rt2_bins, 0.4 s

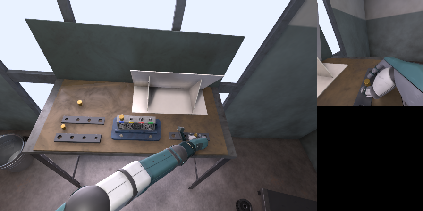R 608 -619 885, 73 -6 -68, -9 -100 0, 17, tips 15 25 124, 15 69 126, 7 43 74. Base. Camera 230 -362 1638, 59 -8 -80, -1 -100 9

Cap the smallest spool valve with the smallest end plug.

0 128 128 128 128 128 128 240 128 134 128 128 120 128 128 128 128 128 128 128
